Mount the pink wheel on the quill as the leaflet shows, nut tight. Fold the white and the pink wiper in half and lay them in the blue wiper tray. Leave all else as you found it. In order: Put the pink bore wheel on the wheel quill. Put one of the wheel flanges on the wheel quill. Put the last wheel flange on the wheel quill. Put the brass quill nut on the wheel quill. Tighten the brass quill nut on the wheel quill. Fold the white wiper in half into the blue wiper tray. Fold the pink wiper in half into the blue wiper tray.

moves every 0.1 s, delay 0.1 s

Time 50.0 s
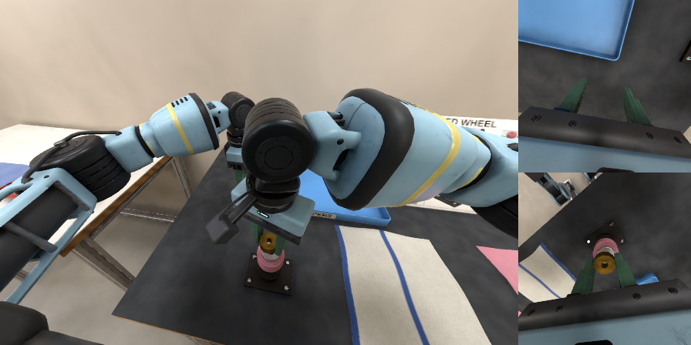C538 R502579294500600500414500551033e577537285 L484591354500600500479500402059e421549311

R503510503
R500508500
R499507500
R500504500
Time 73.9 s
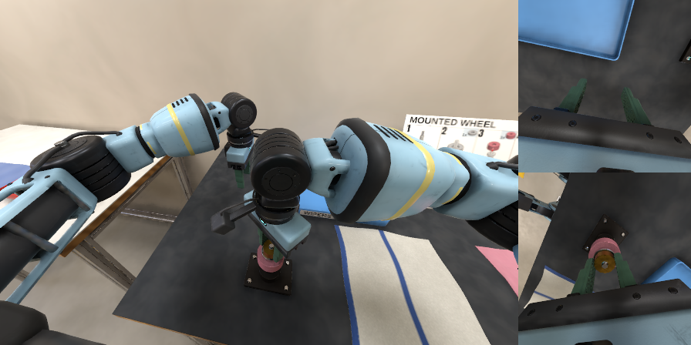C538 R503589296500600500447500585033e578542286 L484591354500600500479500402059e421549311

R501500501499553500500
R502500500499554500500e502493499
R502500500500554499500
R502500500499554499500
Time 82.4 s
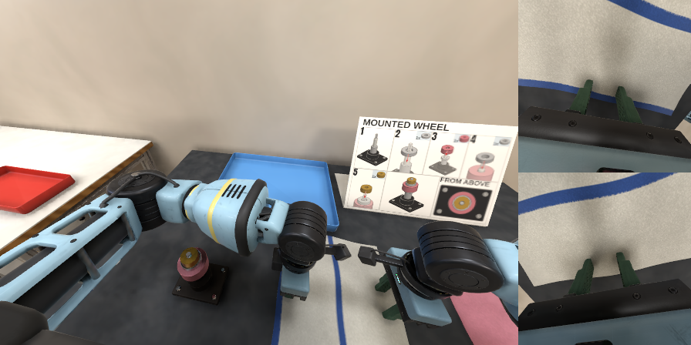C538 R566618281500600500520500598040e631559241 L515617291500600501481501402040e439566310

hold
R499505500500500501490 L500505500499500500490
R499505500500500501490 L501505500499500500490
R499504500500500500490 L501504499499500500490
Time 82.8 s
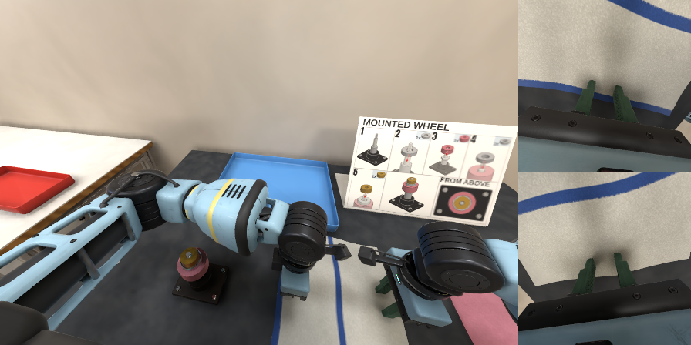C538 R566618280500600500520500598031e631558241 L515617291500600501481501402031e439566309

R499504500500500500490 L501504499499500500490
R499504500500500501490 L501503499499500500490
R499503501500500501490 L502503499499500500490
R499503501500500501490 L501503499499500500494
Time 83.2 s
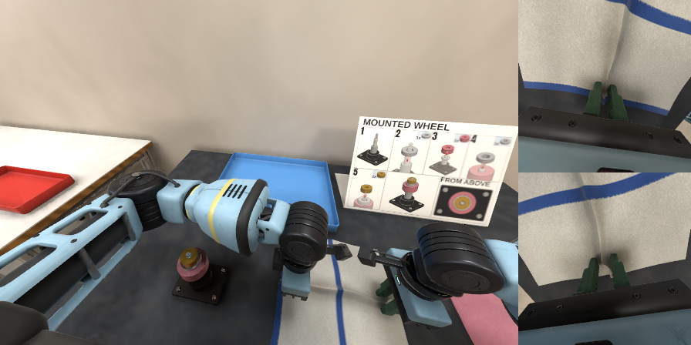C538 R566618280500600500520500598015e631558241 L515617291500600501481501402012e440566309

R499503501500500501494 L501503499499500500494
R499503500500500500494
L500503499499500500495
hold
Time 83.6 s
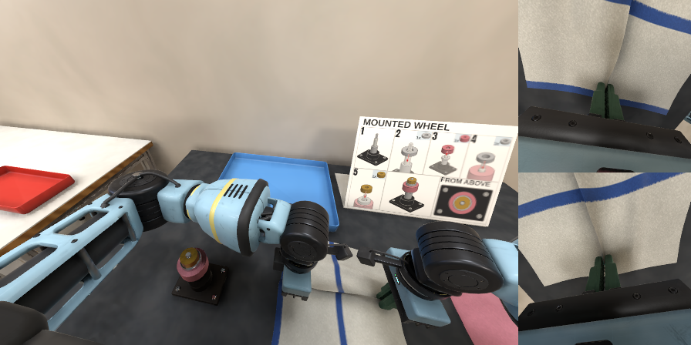C538 R565618280501600500520499598004e631558241 L515617290500600501481501402003e440566309

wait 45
R500502500 L500502499
R500501500 L500501499
R500500500 L500500499
R500498500 L500498499
R500494499500500501495 L500494500
R500490499 L500489500
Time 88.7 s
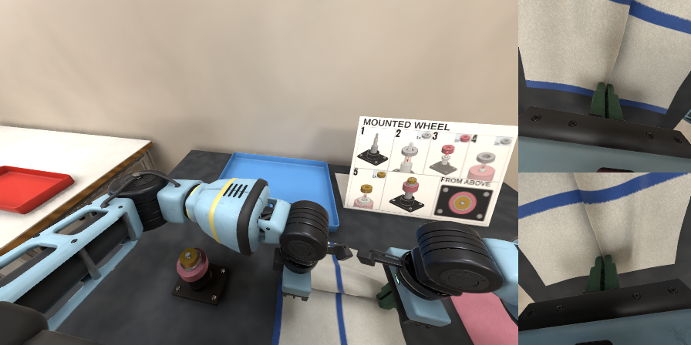C539 R565618280500600500520500598003e631558241 L515617290500600500481500402002e440566309

R500487500 L500486500
R500486500 L501486500
R500487501 L501487500
R500490500 L500490500
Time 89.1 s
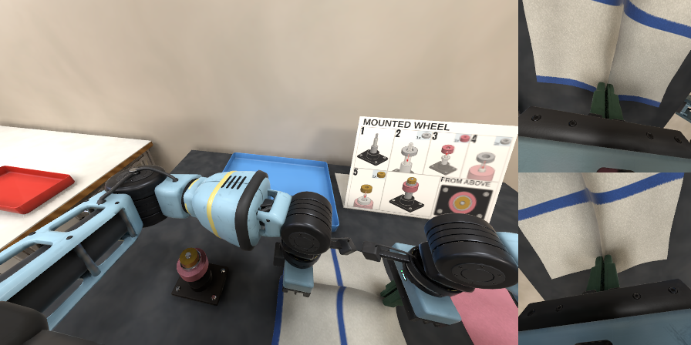C538 R565612280499600500520500598002e631556240 L515611290500600500481500402002e440563310

R500494500 L500495500
R500498500 L500498500
hold
hold
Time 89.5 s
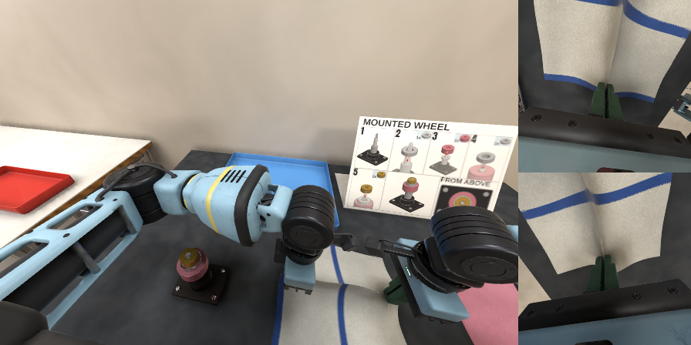C538 R565609280499600500520500598002e631555241 L515608290500600500481500402002e440562310

hold
hold
R500485500 L500486500
R500469500 L500470500e503481502
R501459500501500499500 L500459501502500500500e504473502
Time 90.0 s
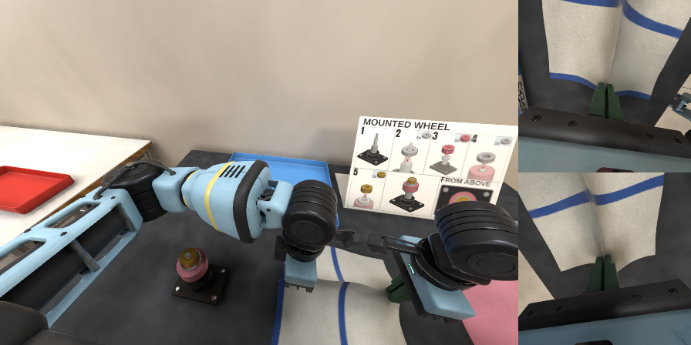C539 R565604280499600501520500598002e631554241 L515604290500600500481500402002e440560310

R501455500503500499500 L500454501504500499500e502462502
R501452501505500499500 L499452501506500499500e499455501
R500453503507500498500 L497453504507500499500e498456498
R496459514509500498500 L493459515508500499500e489455496
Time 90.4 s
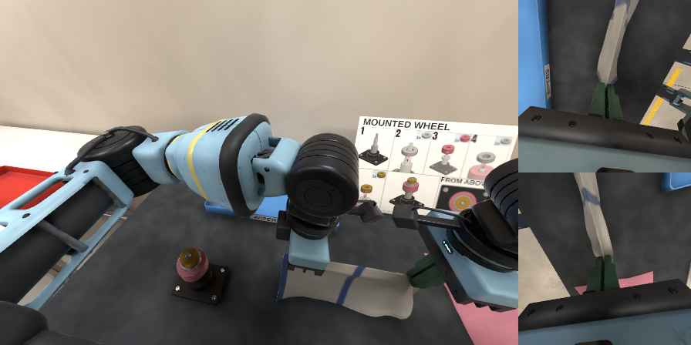C539 R566584281501600507520493598002e631545241 L515583290501600507481507402002e441544311

R492468527510500498500 L489468528510500498500e482465496
R488480538509500497500 L486480539510500498500e476482498
R486492545509500497500 L484492545509500498500
R485499548509500498500 L483499548508499499500
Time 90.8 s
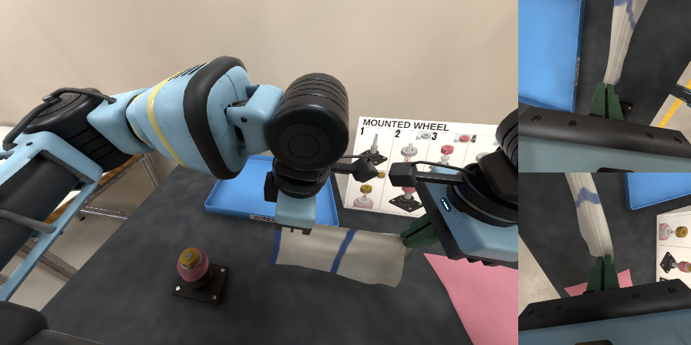C538 R561572293504598520519480596002e627538248 L510571303504598521481521404002e434530310

R485501547508500499500e481498525 L483501548508499499500
R485502546508500498500e482498523 L484502547508500499500
R485502547509500498500e480501523 L483503547508500499500
R485502547509500498500e479501522 L483503547509500499500
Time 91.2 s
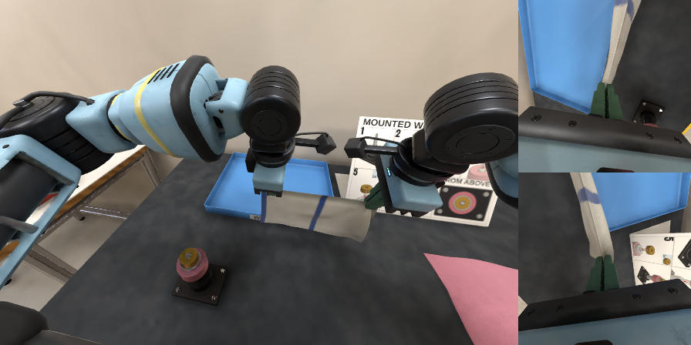C538 R554572314506595531518468593002e618537260 L503571324506595531482532407002e424531309

R485502547508500498500e478500521 L483502547509500499500
R485503547508500498500e476500521 L483503548508499499500
R485502547509500498500 L483502548508499498500
R485501548509499498500 L483502548508500498500
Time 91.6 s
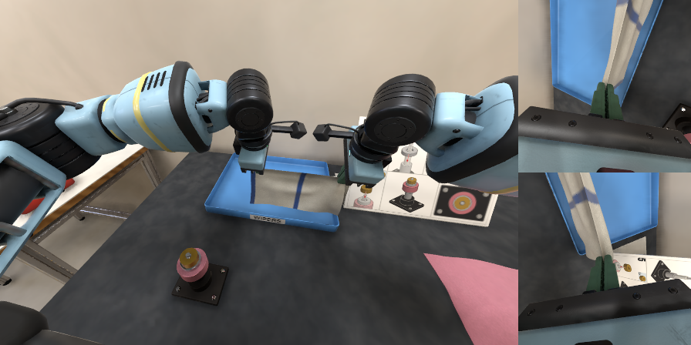C538 R547572334508590542517457589002e608537270 L496571344508590542483543411002e416534309

R485501548508500499500 L483502547509500499500
R485503547508500499500 L483503547509499499500
R486504546509500498500 L484504547508500499500
R489507543509500498500 L488507544508500499500
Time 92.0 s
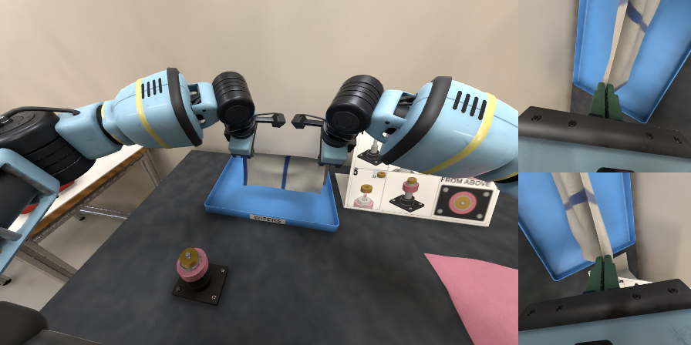C538 R541573355509585552516447583002e596538278 L489571364510585552485553417002e412537308

R493511539508500498500e480506509 L492512539508499499500
R499516533508499498500e487508506 L497517533508500499500
R503520527507499499500 L500521527507500499500
R503525519506500499500 L502525518505500499500
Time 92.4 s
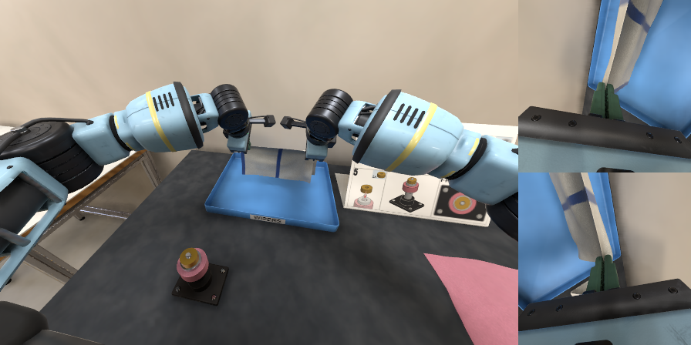C538 R538578371511578561514438577002e586541283 L486577380511578561486562423002e412541309

R502526510 L501526509504500499500
R500525496 L498526495501500500500
R498522484498500500500 L496523484498500501500
R498521479497500501500 L496521479497500501500
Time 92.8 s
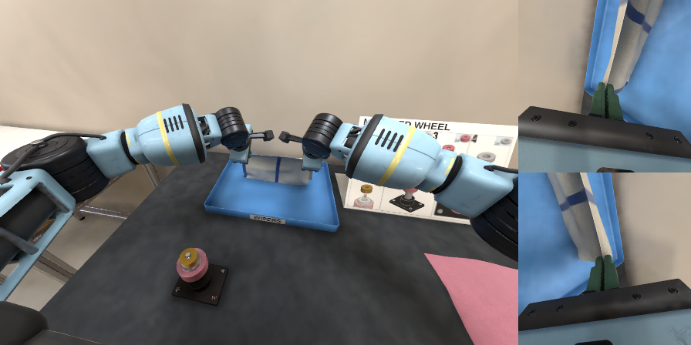C539 R538588372512576564514435575002e585547283 L486587382512576564486565425002e412548309

R497521479496500501500 L496521479497500501500
R497521479496500500500 L496521479496500501500
R497520479497500500500e507505497 L495520479496500501500e491504497
R497519478497500501500 L495518478496500501500
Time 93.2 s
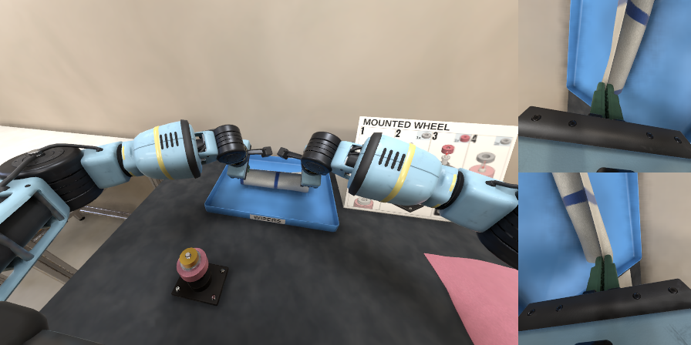C539 R536597363511579560514439578002e589552282 L485596373511579560485561422002e408552308

R497517478496501501500 L496518477496499501500
R496518477496501500500 L495518477496499501500
R496518477496500500500 L495517478497500501500
R496517477496500500500 L495517477497500501500
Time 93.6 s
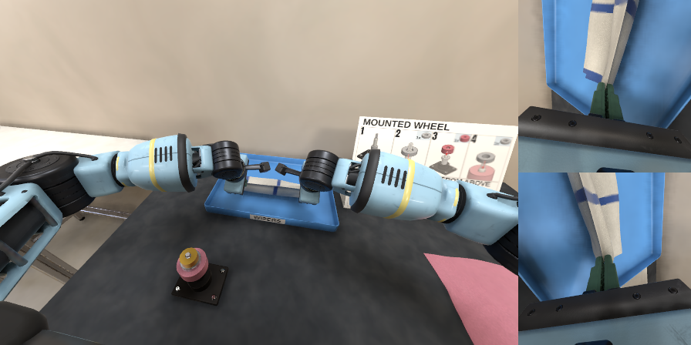C538 R535605353510582556515443581002e592554280 L483604363510583556485556419002e404554306

R496516477497500501500 L495517477497500500500
R497516478497500501500 L496516478496500500500
R497514480497500500500 L496514480496500501500
R498509488 L497509487e497500499
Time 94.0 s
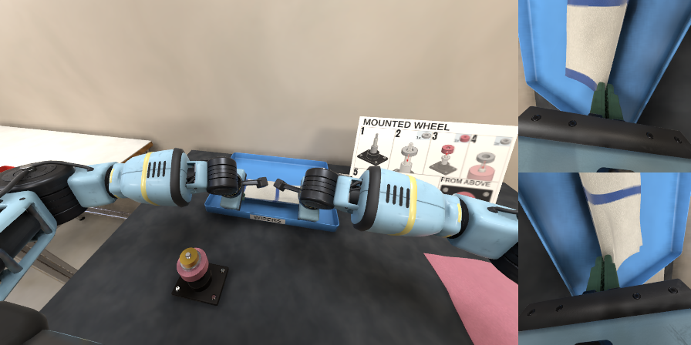C538 R533612343509585552516447583002e595558278 L481611353510585551485552416002e401558305

Re500498500
R501500500
hold
hold
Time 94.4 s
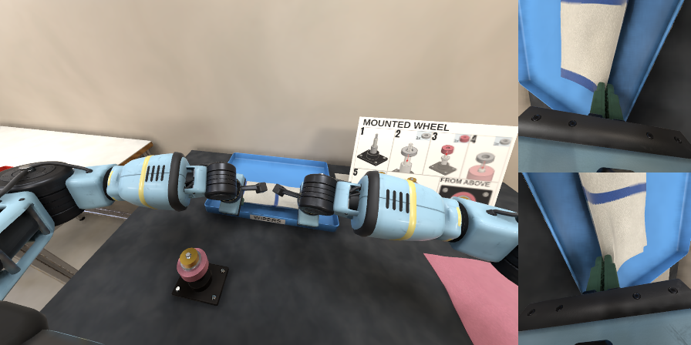C538 R532614341509585551516448584002e595559278 L481613351510586551484551416002e400558305

hold
hold
R500496499499500500516 L500496499500500500516
R500492497499500500517 L499492497500500500517
R499485494 L499485494
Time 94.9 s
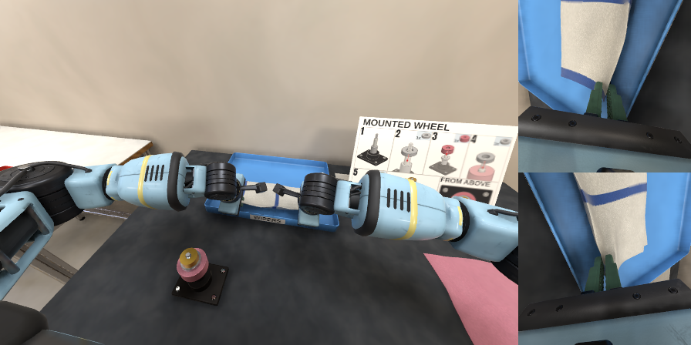C539 R533613341509586550516449584013e595559278 L480612350510586551484551416017e400558304

R498480491 L499480492
R497475489498500500500 L499476490498500501500
R497473486495500501500 L498474487495500501500
R497470483489500502500 L497470483490500502500
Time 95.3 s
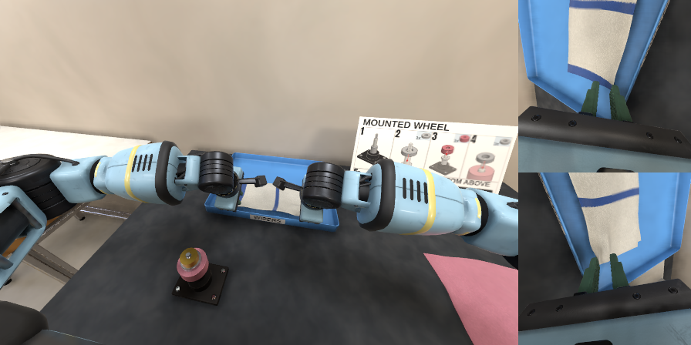C538 R532603336509587549516451585019e596555278 L480603346509587549484549415019e399554304

R498468480484500503500 L496467481485499503500
R502473481482498503500e501482500 L497471482483498503500
R509482483482496502500 L498480486482497503500
R516491486483494502500 L499490491482495503500e511490504
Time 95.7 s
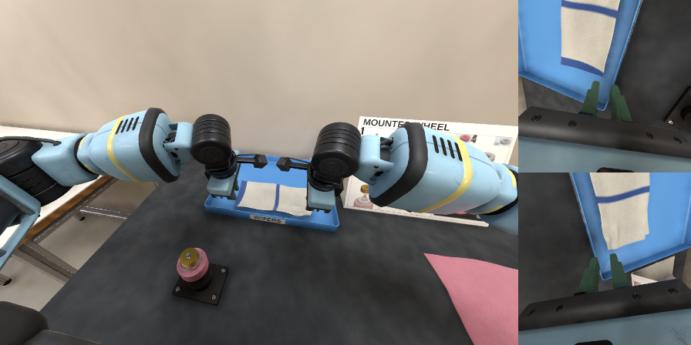C538 R532591328504596527515472595019e597547278 L478590338505596529484529406019e399546305

R521497489483493502511 L500497495483493502511
R526502489485491501500 L500500496485491502500
R531503489488490501500 L499501497487489501500
R540502488493487500500 L500500498492486500500
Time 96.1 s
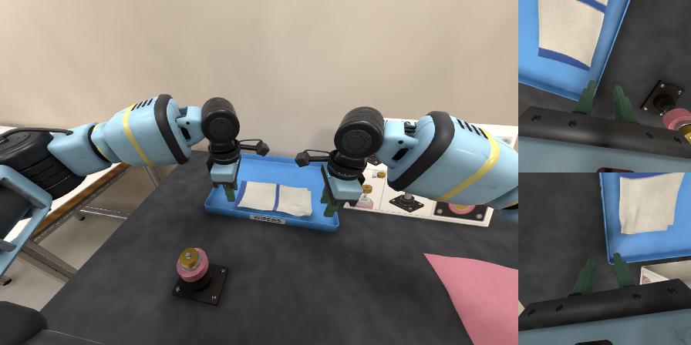C539 R542590322500600504504496600030e601547275 L478588335500600504495504400030e405544307

R547502487498484500500 L500500499497484500500
R543502488500486500500 L500500500500486500500
R532501491500489500500 L500500500500489500500
R516501496 L500501501500493500500
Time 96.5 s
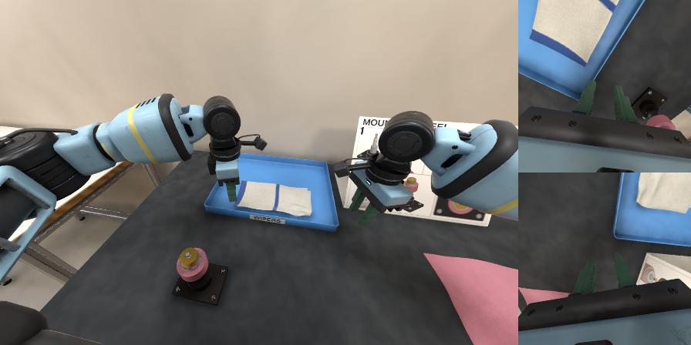C538 R560591317499600500483500599030e613549266 L478588335500600500517500401030e405545307

hold
R500500500
hold
hold
B501498497
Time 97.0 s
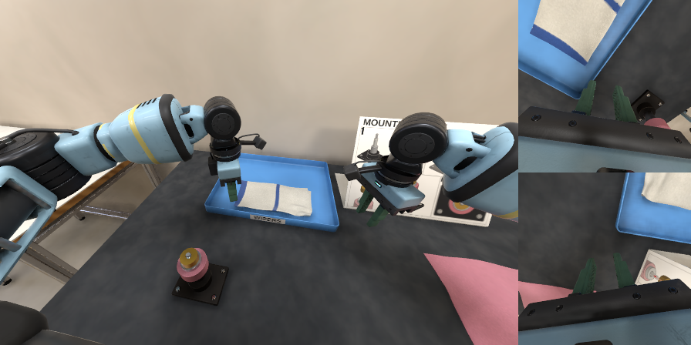C538 R563591316500600500480500598030e616549263 L478589335500600500521500402030e406545307

B502493490
B503486483
B503481477
L502499499 B504476472
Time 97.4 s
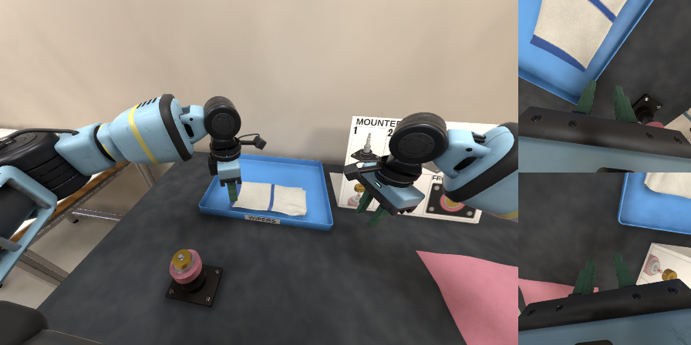C539 R563591316500600500480500598030e617549263 L478589335501600500521500402030e407545307

R501500500500499500500 B505473467
B506470463
B506467460
B506465458
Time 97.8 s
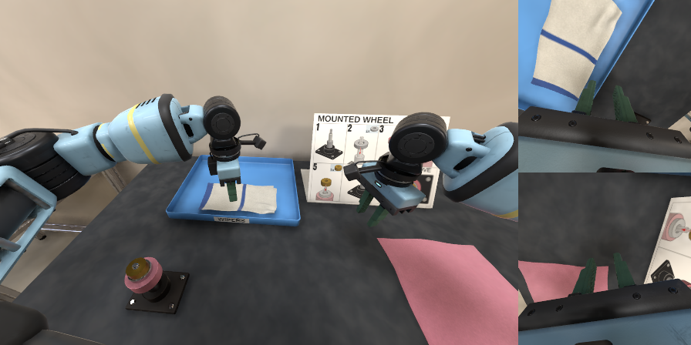C538 R563591317500600500479500598030e617549263 L478589335500600500521500402030e406545307

R500500499 B507464457
B507465457
B506466458
B505468460
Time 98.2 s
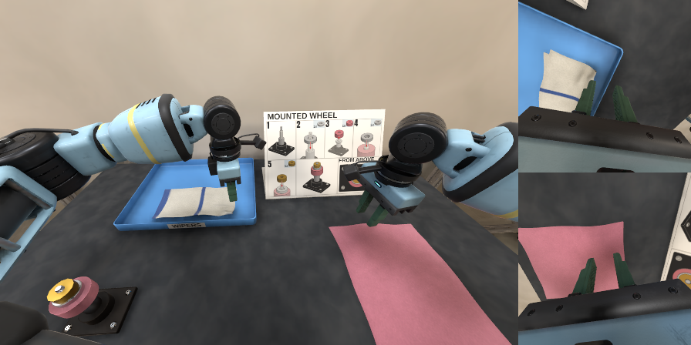C538 R563591316500600500479500598030e616549263 L478588335500600500521500402030e406545307

B505470464
B505474469
B505478474
B504483479
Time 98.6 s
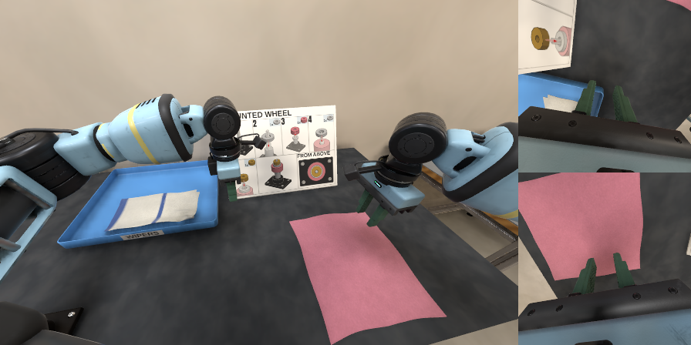C538 R563591317499600500479500598030e616549263 L478588335500600500521500402030e405545307

B502488485
L499500500 B501494492
hold
hold
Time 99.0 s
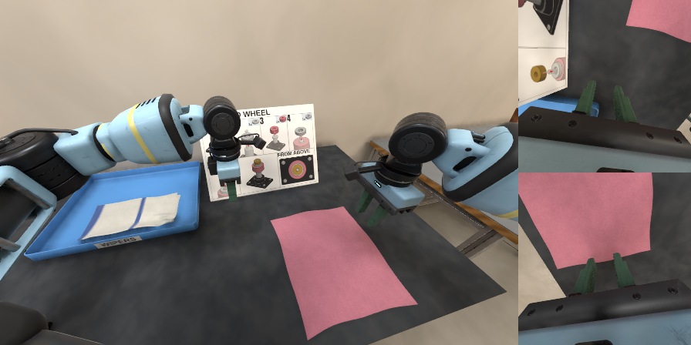C538 R563591317499600500479500598030e616549263 L477588335500600500521500402030e405545307

hold
hold
hold
R508508497500500500510 L510502493500500500510
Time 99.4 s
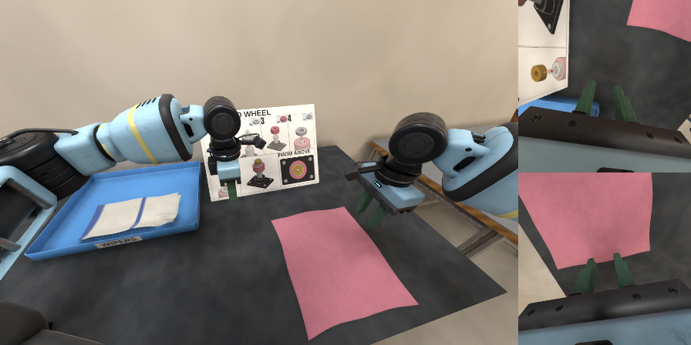C538 R563591316500600500479500598030e616549263 L478589335500600500521500402030e406545307

R516516495 L520505485
R520518494 L530507478
R518516494 L536508473
R510510496 L537509471
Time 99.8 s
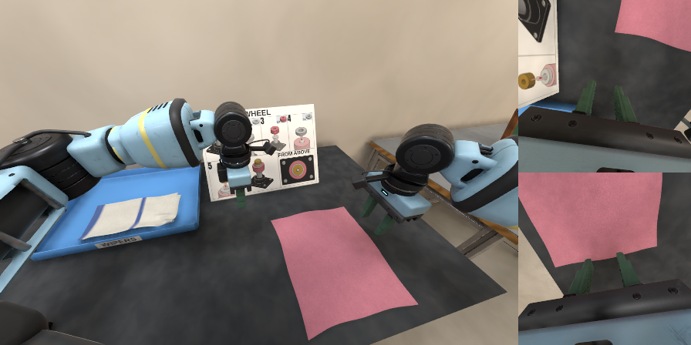C538 R569596315500600500479500598040e620552259 L486590330500600500521500402030e411546309

L537509471e531501505
L537508472e534500504
L539508472e536502503
L538509473
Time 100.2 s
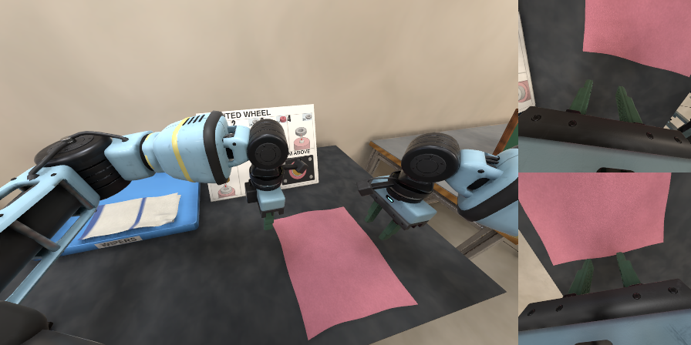C538 R571599314500600500479500598040e621553257 L503594317500600500521500402040e425547311

L536508473
L530507478500500500500
R500500500 L522506484
L512503491
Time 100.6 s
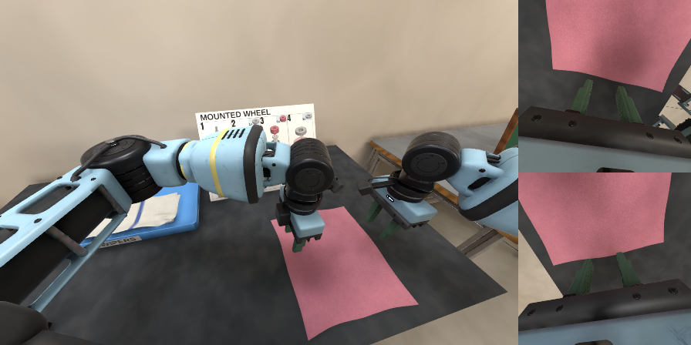C538 R571598314500600500479500598040e621553257 L518598306500600501521501402040e440549311

hold
hold
hold
hold
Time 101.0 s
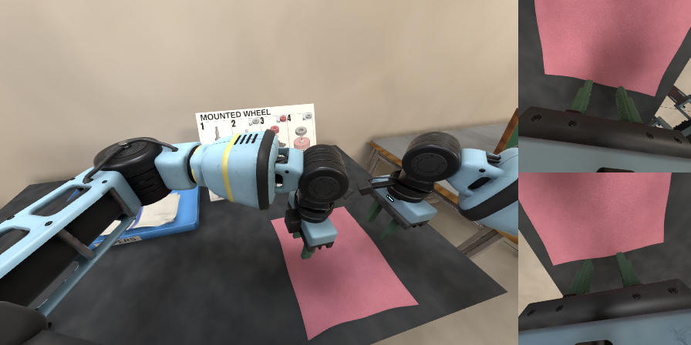C538 R571598314500600500479500598040e621553257 L521598303500600500521500402040e444549310

R500511499 L498510498499501500500
R499523497500501500500 L497521496
R499529497 L496528497
R500529498e501509497 L497528498e497511499
